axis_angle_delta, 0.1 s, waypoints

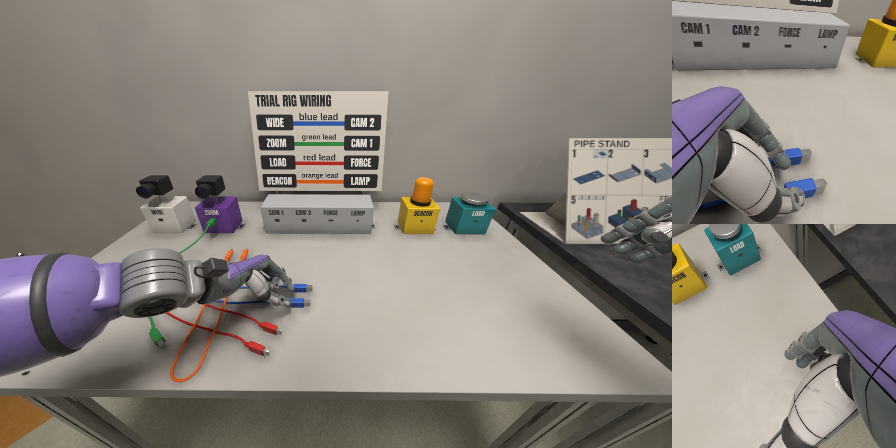R 419 -344 242, 5 66 -75, 61 -62 -50, 96, tips 15 -12 123, 21 106 124, 4 106 125, -13 107 122. L 514 102 34, 0 -64 -76, -100 0 0, 10, tips 15 -29 124, 15 -65 125, 6 -44 74, -10 -41 66. Base. Camera 203 1 391, 85 1 -52, 1 -100 0

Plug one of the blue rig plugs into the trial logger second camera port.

right position: 0.0 0.1 0.0; rotation: -0.26 -0.86 0.43 0.5; index: 0.0 0.0 0.0; ring: 0.0 0.0 0.0
left position: 0.0 -0.8 -1.2; rotation: -0.12 0.20 -0.97 0.3; gripper: 1.1; thumb: 0.0 0.0 0.0; index: 0.0 0.0 0.0; middle: 0.0 0.0 0.0; ring: 0.0 0.0 0.0
base: 0.0 0.0 0.0
